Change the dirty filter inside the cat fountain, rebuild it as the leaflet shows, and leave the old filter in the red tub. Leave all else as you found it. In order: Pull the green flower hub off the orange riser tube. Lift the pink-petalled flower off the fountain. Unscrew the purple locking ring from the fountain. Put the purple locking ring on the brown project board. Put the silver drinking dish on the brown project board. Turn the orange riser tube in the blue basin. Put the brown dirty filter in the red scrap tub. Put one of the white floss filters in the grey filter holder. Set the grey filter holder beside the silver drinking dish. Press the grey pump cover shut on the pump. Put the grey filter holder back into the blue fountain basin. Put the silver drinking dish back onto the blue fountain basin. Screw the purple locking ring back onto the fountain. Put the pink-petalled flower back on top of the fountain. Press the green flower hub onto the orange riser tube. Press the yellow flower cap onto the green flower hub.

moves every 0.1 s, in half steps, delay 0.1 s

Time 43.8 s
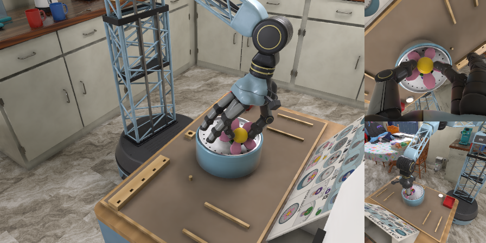C535 R536630419480598491405478476040t500468676i530605671m500531678r470605671e469513490

R500496502i500493504r500493504
R500494500t500506499i500493504m500491498r500493504
R500492500
R498490500t500505499i500497502m500493499r500497501
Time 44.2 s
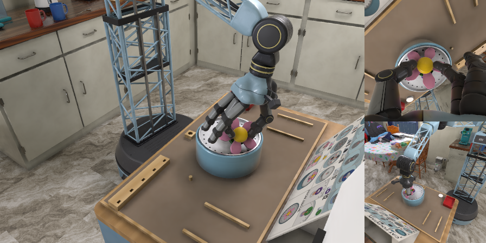C535 R536629419480598492405478476039t500468676i530598675m500530678r470598675e468512490

R498488500t500503499i500502499m500495499r500502499
R500488500i500507496m500496499r500507496
R502486500i500509495m500495499r500510495
R502486500i500509495r500509495
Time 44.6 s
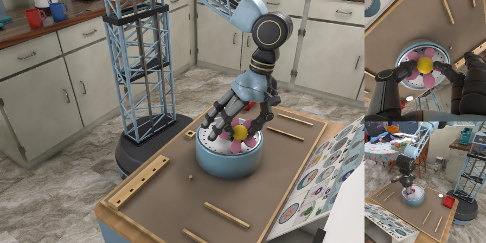C535 R536627419480598492405478476039t500468676i530603672m500530678r470602673e468510490

R500488500
R500492502t500504499i500501499m500495499r500502499
Rt500504500i500498501m500495499r500498501
R500502500t500501501i500517487m500500501r500517487
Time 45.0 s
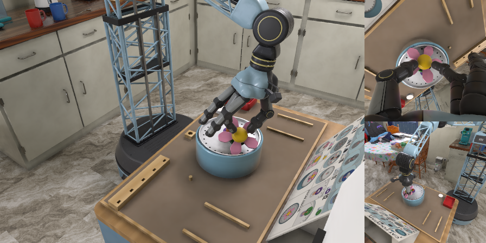C535 R536625419480598492405478476029t500472675i530607670m500524677r470607670e467509490

Rt500503501m500498501
Rt500503501
Rt500504500m500496500
R500498500t500505500m500496500
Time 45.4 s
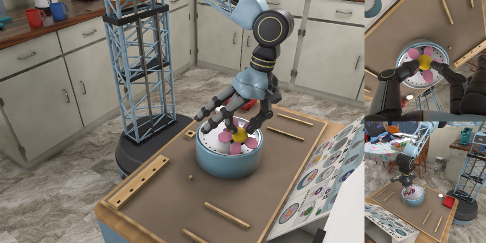C535 R536626419480598492405478476024t500475676i530624657m500522678r470624657e468510490

Rt500499500m500496500
Rt500499500m500496500
Rm500499500
Rt500504499i500499501m500497499r500499501
